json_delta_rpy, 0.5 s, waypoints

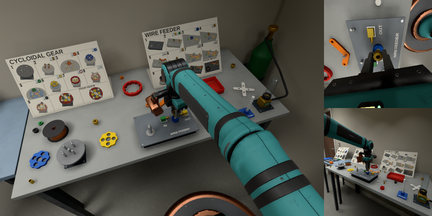R 504 55 99, 0 0 -100, -97 -25 0, 24. Camera 16 186 734, 64 -10 -76, -22 -97 -6

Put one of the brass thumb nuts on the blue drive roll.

{"arm": {"position": {"x": 0.3, "y": 0.5, "z": -9.4}, "grip": 0.00}}
